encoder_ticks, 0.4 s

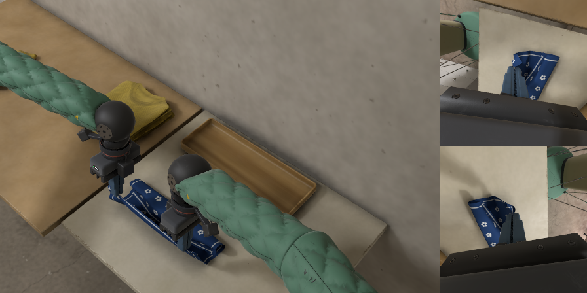R joints 124 34 -118 123 -60 72 -15, 572 -57 95, -17 0 -99, -99 -1 17, 2. L joints 120 48 -115 126 -66 80 -19, 571 167 95, -17 -1 -99, 99 1 -17, 2. Torso joints 543. Camera 148 -572 1156, 48 46 -75, 68 -74 -1
3454,2430,706,3443,1363,2862,1872,2,3417,2594,740,3482,1301,2958,1831,2,543

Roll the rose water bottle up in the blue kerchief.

3397,2394,715,3270,1465,2967,1741,0,3370,2535,744,3307,1402,3041,1714,6,543
